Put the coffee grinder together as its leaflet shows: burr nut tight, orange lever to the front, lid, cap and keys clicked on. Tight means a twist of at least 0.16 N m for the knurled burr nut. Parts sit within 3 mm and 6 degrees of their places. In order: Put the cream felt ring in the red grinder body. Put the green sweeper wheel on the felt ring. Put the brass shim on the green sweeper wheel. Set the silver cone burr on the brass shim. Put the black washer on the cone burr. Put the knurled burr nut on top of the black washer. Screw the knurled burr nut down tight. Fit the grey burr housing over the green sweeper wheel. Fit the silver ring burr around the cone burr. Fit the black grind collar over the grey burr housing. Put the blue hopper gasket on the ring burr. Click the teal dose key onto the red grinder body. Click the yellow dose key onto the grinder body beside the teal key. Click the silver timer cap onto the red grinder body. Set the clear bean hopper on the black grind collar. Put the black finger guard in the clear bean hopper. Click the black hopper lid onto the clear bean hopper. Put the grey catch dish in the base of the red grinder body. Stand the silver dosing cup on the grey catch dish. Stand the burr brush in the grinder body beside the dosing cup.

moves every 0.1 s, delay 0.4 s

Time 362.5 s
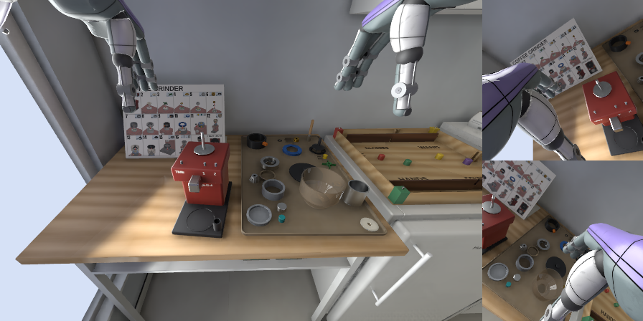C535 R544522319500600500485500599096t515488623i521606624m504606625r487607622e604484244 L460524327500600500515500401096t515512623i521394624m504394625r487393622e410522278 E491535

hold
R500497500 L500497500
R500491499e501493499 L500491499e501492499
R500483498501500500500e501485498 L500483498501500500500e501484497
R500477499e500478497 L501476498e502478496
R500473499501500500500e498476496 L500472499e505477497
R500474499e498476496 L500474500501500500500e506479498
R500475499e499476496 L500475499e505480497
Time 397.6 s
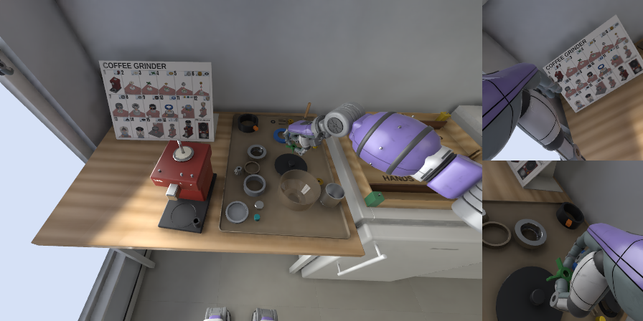C551 R543624361500600501447500585007t518531606i518562608m506545564r490543556e598567279 L389546322500600508498508400096t515512623i521394624m504394625r487393622e374525225 E501551

R454477488
R455479489
R455480488
R455480487e474496517
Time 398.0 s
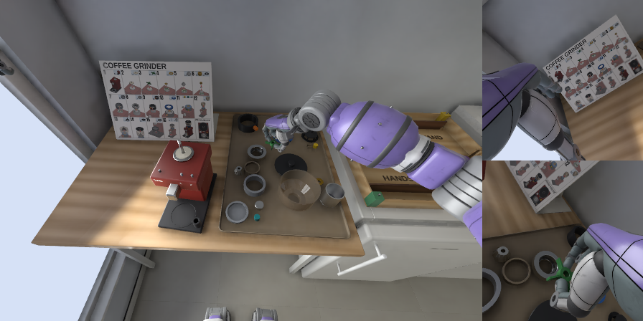C551 R523615356501600500446500584007t518531606i518562608m506545563r490543556e593567284 L389546322500600508498508400096t515512623i521394624m504394625r487393622e374525225 E501551

R454480488e470494518
R452478489500499500500e465494518
R451479488e462493517
R453480488
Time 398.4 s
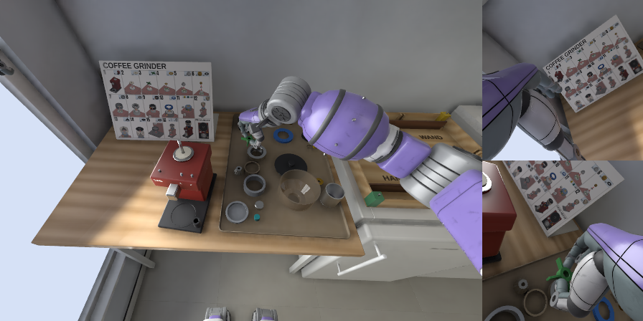C551 R504605350500600500446500584007t518531606i518562608m506545563r490543556e583567291 L389546322500600508498508400096t515512623i521394624m504394625r487393622e374525225 E501551

R453478488
R453477486
R456481486
R461486488
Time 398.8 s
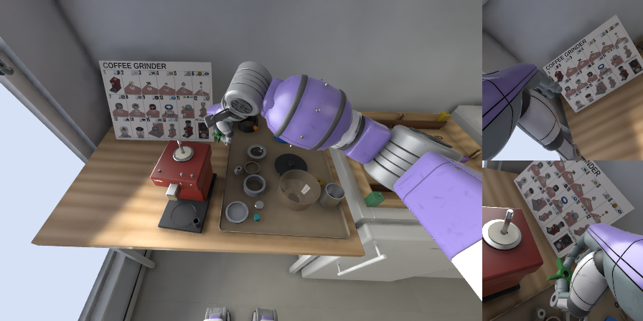C551 R481596345501600500446501584007t518531606i518562608m506545563r490543556e564563300 L390546322500600508498508400096t515512623i521394624m504394625r487393622e374525225 E501551

R475499492
R489509498
R498510500
R500505500
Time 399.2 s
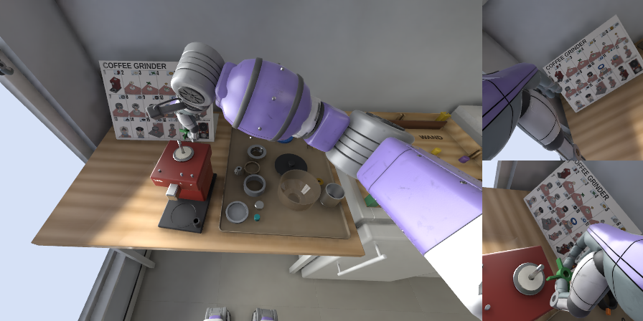C551 R464588340501600500446501584007t518531606i518562608m506545563r490543556e551560303 L389546322500600508498508400096t515512623i521394624m504394625r487393622e374525225 E501551

L500500500501500500500
hold
hold
R500500500
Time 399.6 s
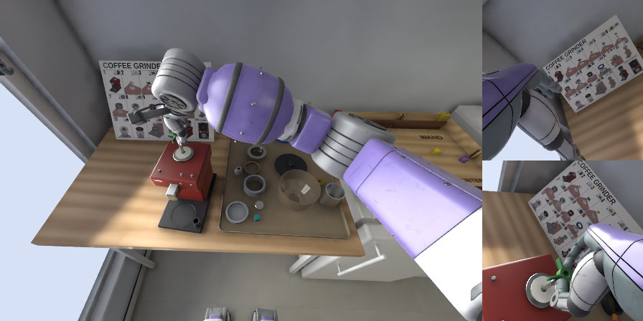C551 R459590338501600500446501584007t518531606i518562608m506545563r490543556e544560303 L389546322500600508498508400096t515512623i521394624m504394625r487393622e374525225 E501551

hold
hold
R499499500
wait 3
R500500499501500500500
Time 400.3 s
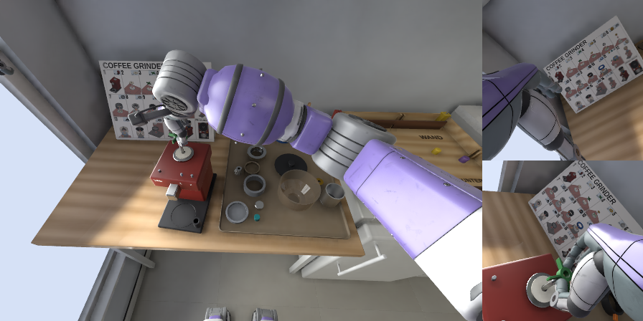C551 R459590338500600500445500584007t518531606i518562608m506545563r490543556e545561303 L390546322500600509498509400096t515512623i521394624m504394625r487393622e374525225 E501551

R500502498504500500500
R500504497505500500500
R500505498
R500505499
R500505500
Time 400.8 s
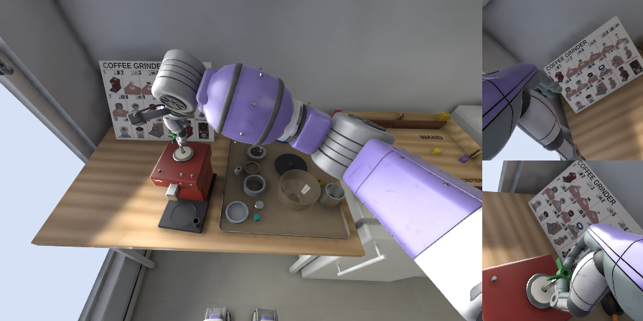C551 R459590338500600500445500584007t518531606i518562608m506545563r490543556e544561303 L390546322500600509498509400096t515512623i521394624m504394625r487393622e374525225 E501551

R500505500
R501505500
R501505500
R500505501e501498501
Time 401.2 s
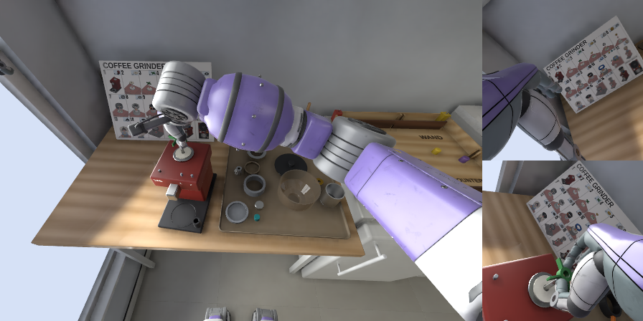C551 R459592338500600505445496584007t518531606i518562608m506545563r490543556e545562302 L390546322500600509498509400096t515512623i521394624m504394625r487393622e374525225 E501551

R499505500e501498501
R500505499e500501499
R500505499
R500506500
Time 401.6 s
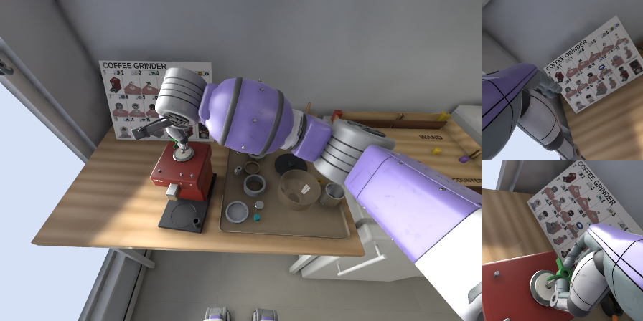C551 R459594337500600504445496584007t518531606i518562608m506545563r490543556e546563302 L390546322500600509498509400096t515512623i521394624m504394625r487393622e374525225 E501551

R500507500
R500505500
R500505500
R500505500
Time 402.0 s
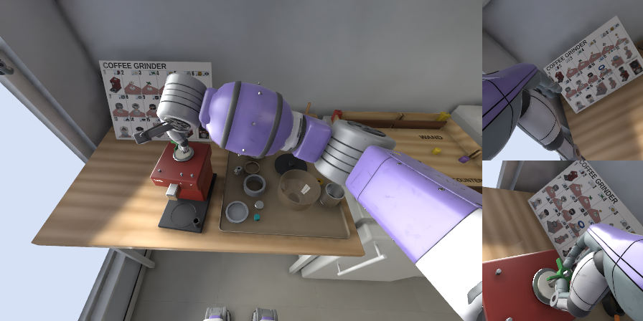C551 R459597338500600505445496584007t518531606i518562608m506545563r490543556e546564301 L390546322500600509498509400096t515512623i521394624m504394625r487393622e374525225 E501551

R500505500
R501505500
R500507499
R499507500
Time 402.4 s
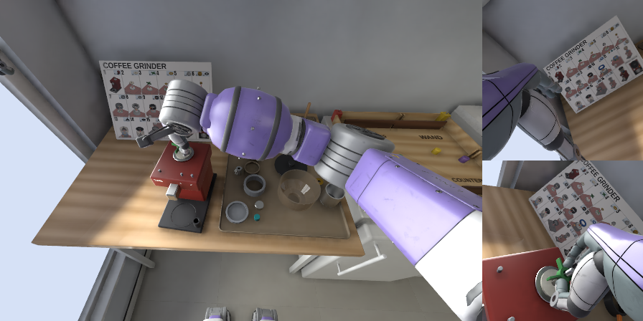C551 R459599338500600505445496584007t518531606i518562608m506545563r490543556e546565301 L390546322500600509498509400096t515512623i521394624m504394625r487393622e374525225 E501551

R499506500
R500505500
R500505500
R500506499
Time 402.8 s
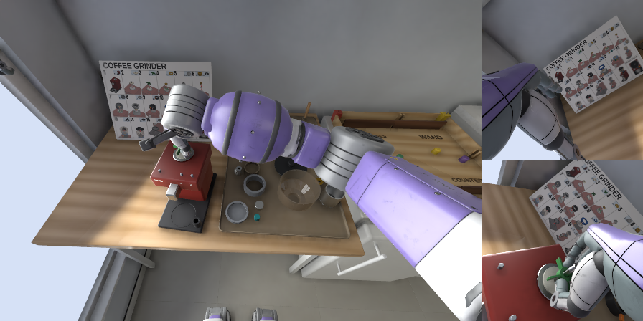C551 R459601338500600504445496584007t518531606i518562608m506545563r490543556e546566300 L390546322500600509498509400096t515512623i521394624m504394625r487393622e374525225 E501551

R500504499
hold
hold
Rt500502499i501496498
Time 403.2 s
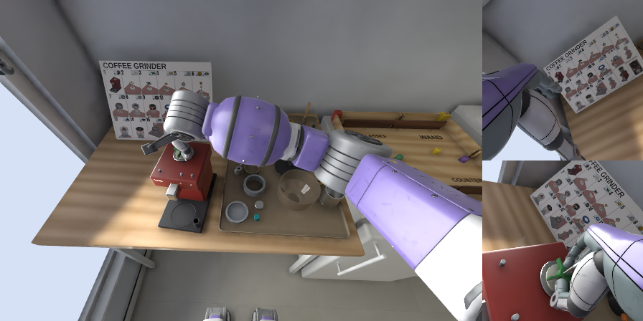C551 R459604338500600504445496584007t518531606i518562608m506545563r490543556e546567300 L390546322500600509498509400096t515512623i521394624m504394625r487393622e374525225 E501551

R499501499t500499500i500499500
Ri500501500
R499501500t500498500i500502500
Rt500497500i500503500
R499500500t500496501i500503500
Rt499495501i499505500
R499498500
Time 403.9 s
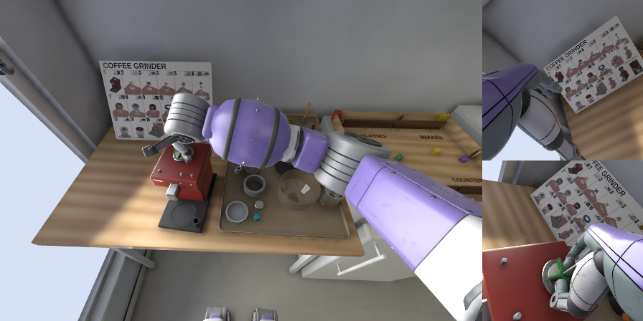C551 R459604338500600504445496584009t518530606i518563608m506545563r490543556e546568300 L389546322500600509498509400096t515512623i521394624m504394625r487393622e374525225 E501551

R499491500t499496500i499502500
R500481500t500498500
R507469500500504499500t500501500i500499500
R518464500500510499500t500498500i500504500m500500502r500499502
R533475501500515500500t499496500i499506500m500499506r500499505e519491504
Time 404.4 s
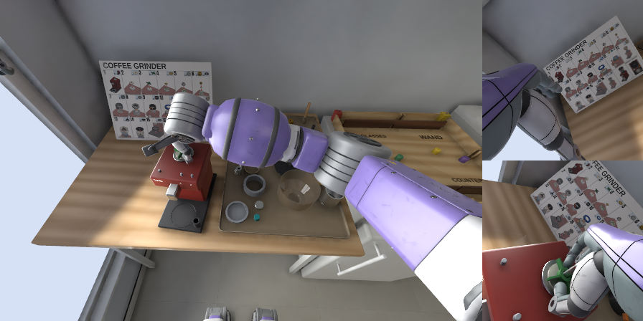C551 R459604338500600504445497584017t517525607i517568608m506545563r490543556e546567300 L390546322500600509498509400096t515512623i521394624m504394625r487393622e374525225 E501551

R545493502499517500500m500500506r500499505e529499500
R552507502499516500500m500500506r500499506
R555513501499515500500m500500505r500499505
R554515500499514500500m500499504
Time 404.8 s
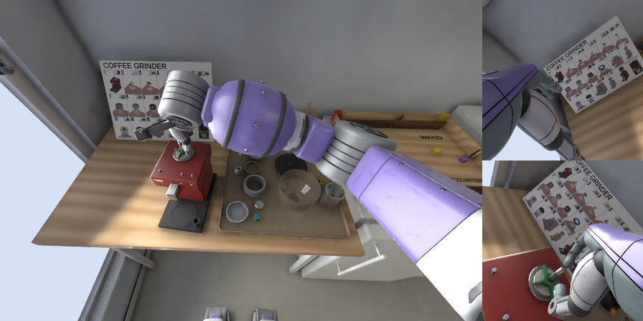C551 R463593338501600505451497587018t517524607i517569608m506545563r490542557e547563302 L390546322500600509498509400096t515512623i521394624m504394625r487393622e374525225 E501551

R554516501499514499500m500499503
R554518502499514499500e539506483
R553519502499514500500e538504481
R554519501499514500500e538505478
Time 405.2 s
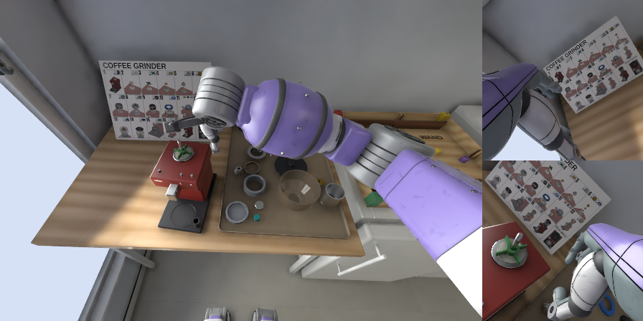C551 R486594338501600503475497597024t516520607i516574608m506544572r490541565e566567298 L390546322500600509498509400096t515512623i521394624m504394625r487393622e374525225 E501551

R553518500499514500500e535504476
R553519500499514500500e534502475
R552519501500514500500e531500475
R553518503500514500500e529499475
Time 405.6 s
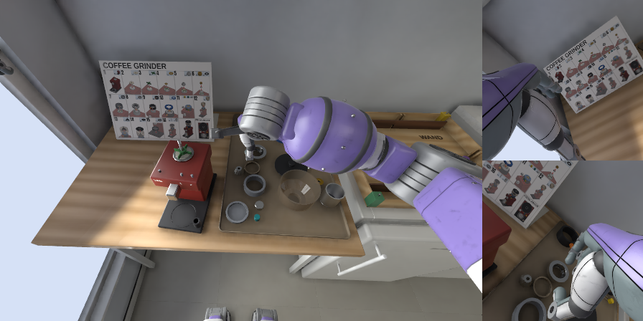C551 R507600339501600502493498600024t516520606i516574608m506543574r490540566e579569292 L390546322500600509498509400096t515512623i521394624m504394625r487393622e374525225 E501551

R555516504500514500500e528496475
R555515503499513500500e526494475
R555516501499514500500e524493476
R553519499500515500500e520494477
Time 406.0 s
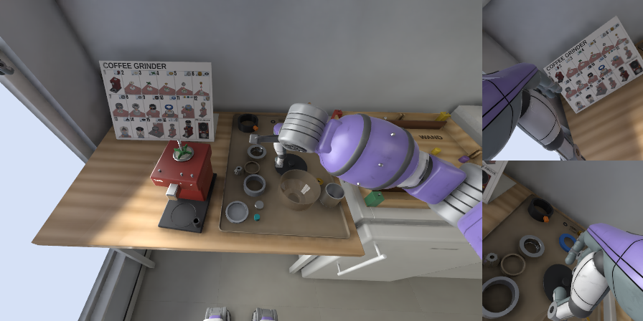C551 R532609339501600501516499599024t516520606i516574608m506543574r490540566e597569279 L390546322500600509498509400096t515512623i521394624m504394625r487393622e374525225 E501551

R546523497500515500500
R535531498500513500500
R521538499500510501500
R510535500500506500500
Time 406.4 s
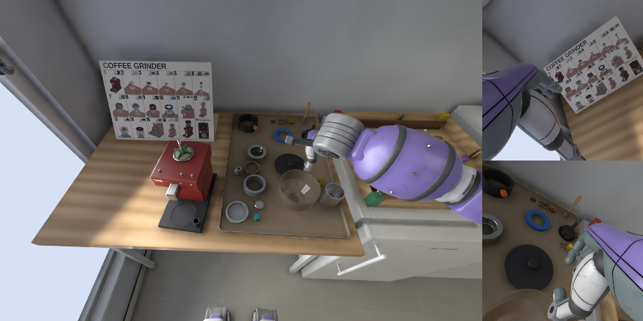C551 R555616340501600500536500593024t516520606i516574608m506543574r490540566e607567268 L390546322500600509498509400096t515512623i521394624m504394625r487393622e374525225 E501551

R503524501
R500514500
R501505500
hold
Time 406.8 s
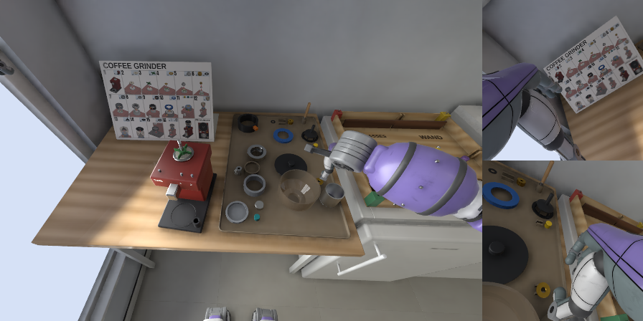C551 R568630339499600500552501585024t516520606i516574608m506543574r490540566e608570264 L390546322500600509498509400096t515512623i521394624m504394625r487393622e374525225 E501551

hold
hold
R500508500
R501517500
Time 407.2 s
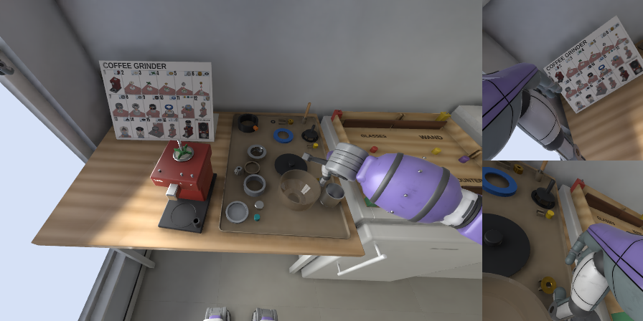C551 R569635339500600500553500585024t516520606i516574608m506543574r490540566e607572264 L390546322500600509498509400096t515512623i521394624m504394625r487393622e374525225 E501551

R500522500
R499522500e495506501
R499518500
R500512500t500502500i500497500
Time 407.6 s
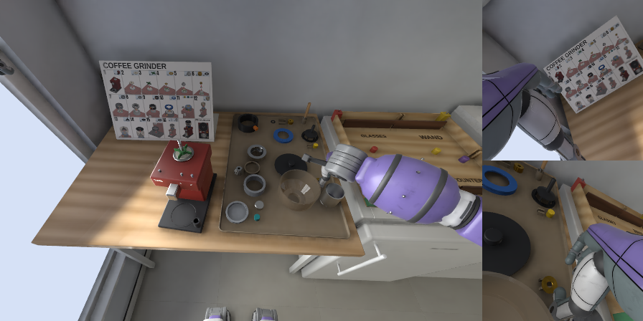C551 R569637339500600500552500585024t516520606i516574608m506543574r490540566e607572263 L390546322500600509498509400096t515512623i521394624m504394625r487393622e374525225 E501551

Rt501504500i501495500
R500502500i501495500
Rt501504500i501495500
Ri500495500
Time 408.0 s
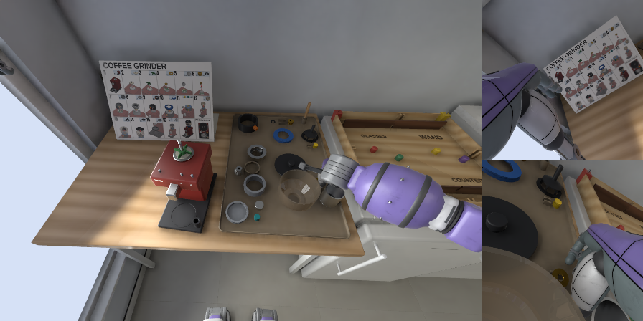C551 R569645340500600500552500585024t516520606i516574608m506543574r490540566e604575264 L390546322500600509498509400096t515512623i521394624m504394625r487393622e374525225 E501551

R500499500t500502500i500495500
Rt500502500i500495500
Rt500503500i500495500
Rt500501500i500499500
